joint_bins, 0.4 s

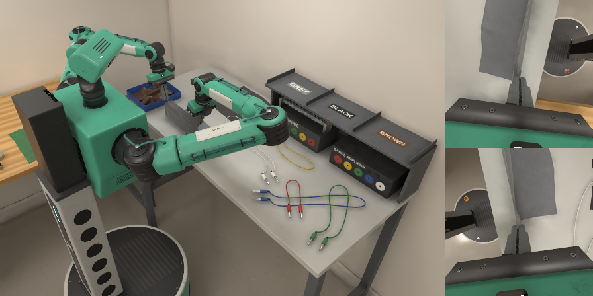R joints 106 35 -97 123 104 -69 -1, 440 -41 964, -1 26 -96, 100 -5 -2, 2. L joints 105 61 -97 127 107 -78 -27, 445 207 962, -2 -26 -97, -100 3 1, 2. Torso joints 543. Base. Camera -333 -1076 1891, 51 58 -64, 75 -66 0

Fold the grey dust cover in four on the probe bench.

122 116 126 100 145 111 109 0 125 109 123 103 133 110 123 1 128 128 128 128
